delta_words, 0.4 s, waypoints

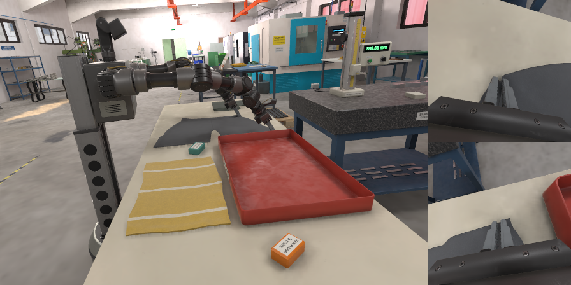R 279 426 1269, 53 84 5, 9 0 -100, 7. L 132 426 1634, 47 88 5, 10 0 -99, 10. Base. Camera 444, -2 35 94, 100 7 0

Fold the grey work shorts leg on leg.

R down 2 away 4 tipaway 0 close 5 L right 2 down 2 near 4 tipaway 0 close 5 B500500500
